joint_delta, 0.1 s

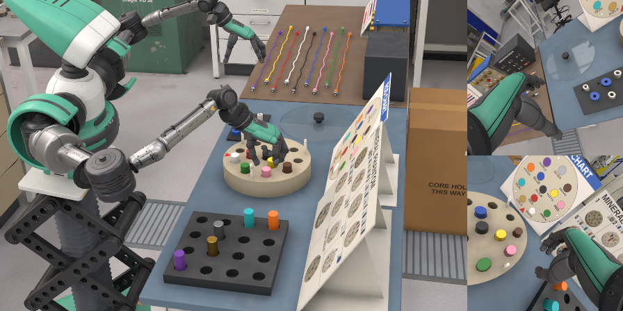R joints 99 40 -78 96 69 -73 39, 589 -92 134, 0 1 -100, 95 31 0, 33, tips 15 23 124, 24 71 125, 6 71 125, -10 40 66, -21 39 59. L joints 100 100 -68 116 85 -78 25, 429 444 182, 0 0 -100, -99 -13 0, 96, tips 15 12 123, 21 -106 124, 4 -106 125, -13 -107 122, -28 -104 102. Torso joints 232. Base. Camera 849 -1539 1039, -20 83 -52, 98 20 -5

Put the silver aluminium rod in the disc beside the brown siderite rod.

R497609506589516488508501t500499500i500500500m500500500r500500500l501500499 L500500500501499500501500 B500500500
